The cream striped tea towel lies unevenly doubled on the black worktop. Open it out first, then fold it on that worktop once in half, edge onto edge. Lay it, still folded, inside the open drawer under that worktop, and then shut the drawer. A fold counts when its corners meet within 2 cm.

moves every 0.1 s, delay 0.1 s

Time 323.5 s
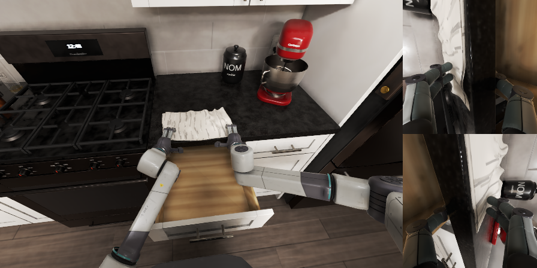C546 R535646392497547588499412547063t500458646i512538647m488538647e616597294 L466646386512547588493588454063t500541646i512461646m488461646e438636243

R499491499i500502500m500503500 L499491498
Ri500503500
Rt500503500
Rt500505500 Lt500495499
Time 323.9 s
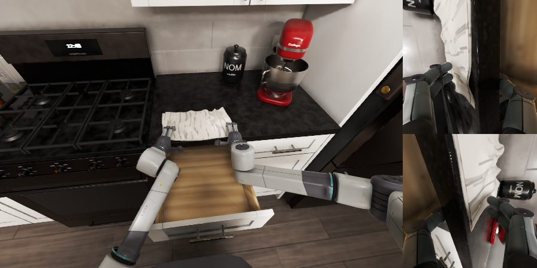C547 R535644392497547588498412547068t500455646i512539647m488540647e617596293 L467644385512546588493589454068t500546646i512460646m488460646e438636243

Lt500494499e495499505
R499496498t500506499 L500495498t500493499e487498507
Rt500507499 Lt500492500e481497509
Rt500508499 Lt500491500e479497510
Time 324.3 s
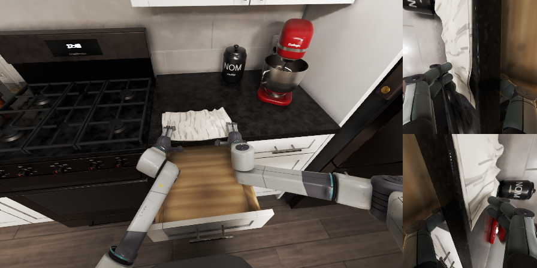C547 R535644392497546588498411546068t500455645i512540647m488540647e617596293 L467644385512546588493589455069t500545645i512460646m488460646e436636243

R500497494500498500500 L499496495499495500500
R501498489499495500500t500508500 L500497491498487500500t500490500e523501497
R502501485499494500500t500508500 L502499489498483500500
R503504486499495500500 L503501488499483500500t500491500
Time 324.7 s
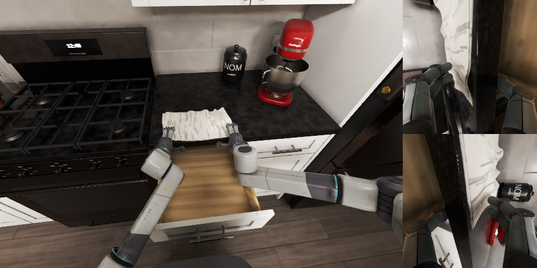C547 R535644389493546588496411546064t500459645i512540647m488540647e619595292 L467645384502546589499589454066t500543645i512460646m488460646e436636243

R502508491499497500500 L502506490499488500500
R501510496t500499500 L500511494
R499509499t500496500 L498512497498498500500t500497499
Rt500495500 Lt500504500
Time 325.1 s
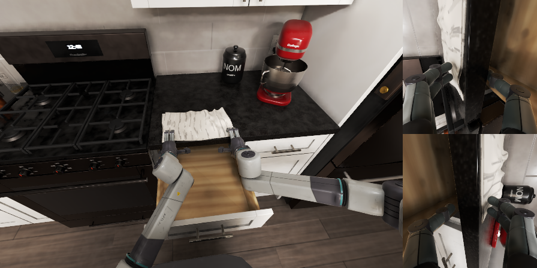C546 R535648387490547588495412546061t500463645i512541646m488541647e620595290 L466647382490546588505589455058t500535645i512460646m488460646e445636241

R499501495 L499502495t500506500
R501501490m500498500 L501501488t500506500
R501500487i500497500m500497500 L502500483
R501500485 L501500481t500502500i500502500m500502501
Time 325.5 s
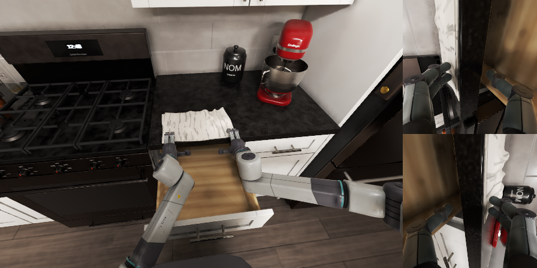C546 R536648385489547588495411546067t500459645i512543647m488543647e621596289 L467648379489546588505589454065t500540645i512458647m488458646e446636239

R501500485i500496500m500496500e505497497 L501501482i500503500m500503501
R502500486i500495500 L501500483
R501500490m500495499 L501500488m500504500
Ri500495500 L500500494i500504500
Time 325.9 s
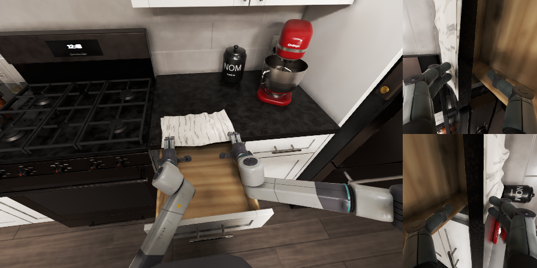C546 R536648380489547588495411546066t500459645i512542647m488542647e623595288 L468648372489546588506589454067t500541645i512458647m488458647e446637233

R500497498i500495500m500495500 L499497498m500504500
R500492498i500495500 L499492499
R500491498 L499490499i500503500m500504499
Ri500499500m500501500 Li500501500m500501499
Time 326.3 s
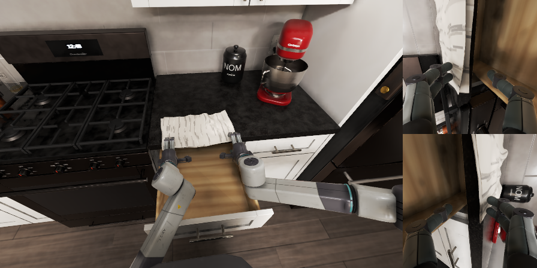C546 R536646379489547588495412547062t500459645i512538647m488538646e624594287 L468646371489547588505588454064t500541645i512461647m488461647e446637231

R500497499i500502500 Li500499500m500499500
Ri500503500m500503500 Li500498500m500498500
R499498499 Lm500498500
hold
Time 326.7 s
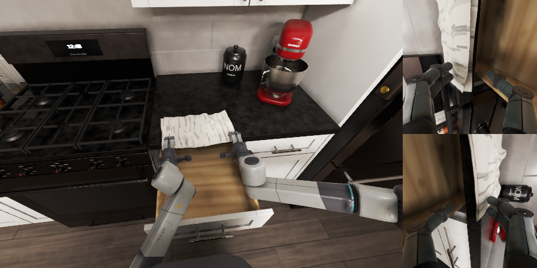C546 R537645379490547588495412547064t500459645i512540647m488540646e624594287 L468646371489547588505588454064t500541645i512460647m488460647e446637232

hold
R498498499
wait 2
R500498500t500501500i500499500m500499500 Lt500499500i500501500m500501500
R499497501t500505500i500495500m500495500 L499497500t500495500i500505500m500505500
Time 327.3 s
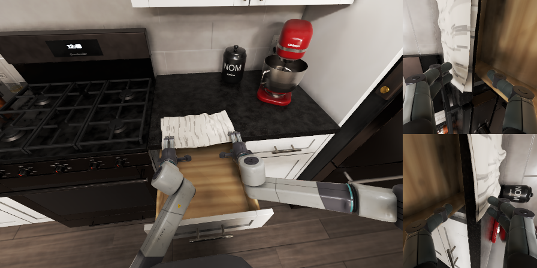C546 R536645379490547588495412547064t500459645i512540647m488540646e624594287 L468646371489547588505588454065t500541645i512460647m488460646e446637232

R499496503 L499496502
R499495503t500505500i500495500m500495500 L498495503t500495500i500505500m500505500
R499496503t500505500i500495500m500495500 L498496503t500495500i500505500m500505500
R498496503t500505500i500495500m500495500 L498496503t500495500i500505500m500505500
